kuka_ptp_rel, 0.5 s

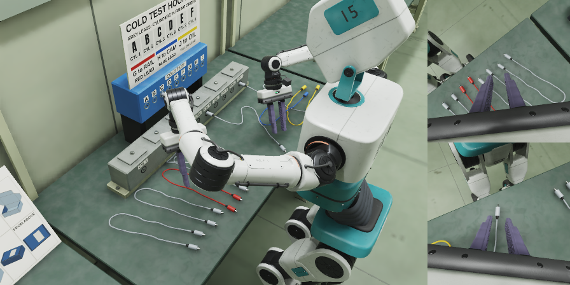R joints 80 52 -85 114 110 -88 -86, 315 -154 79, -39 25 -89, 55 84 0, 31. L joints 129 53 -124 101 -65 106 11, 370 347 200, -32 19 -93, 50 86 0, 27. Torso joints 303. Base. Camera -123 986 1103, 40 -61 -68, -83 -56 1

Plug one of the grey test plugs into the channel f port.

R: PTP_REL {A1 -0.96, A2 -0.26, A3 -0.36, A4 0.46, A5 -0.93, A6 0.26, A7 -1.19}
R: GRIP(22.0)
